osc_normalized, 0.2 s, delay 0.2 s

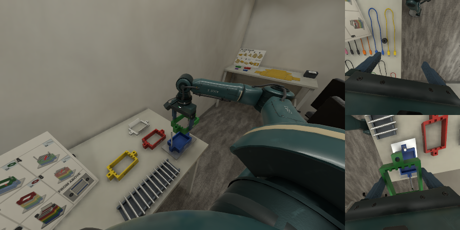R 425 -348 198, 0 0 -100, 98 21 0, 91. L 131 459 227, 0 0 -100, -100 0 0, 110. Base. Head -36 37. Camera 100 -51 581, 64 -47 -61, -59 -81 0

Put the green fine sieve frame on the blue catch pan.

[0.059, 0.036, -0.023, 0.000, 0.000, 0.000, -0.36, 0.000, 0.000, 0.000, 0.000, 0.000, 0.000, -1.00, 0.000, 0.000, 0.000, 0.000, 0.000]
